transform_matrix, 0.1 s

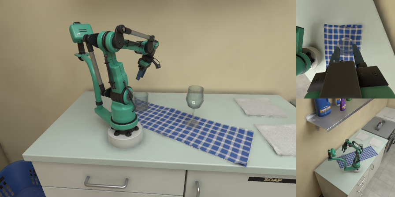R 207 156 187, -19 37 -91, 90 44 0, 32. Camera -315 -536 484, 57 69 -44, 77 -64 -2
matrix: -0.404 0.896 -0.185 0.207 0.817 0.444 0.367 0.156 0.411 -0.003 -0.912 0.187; gripper: 0.032

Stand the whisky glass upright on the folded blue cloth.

matrix: -0.355 0.923 -0.149 0.216 0.854 0.385 0.349 0.172 0.380 -0.003 -0.925 0.210
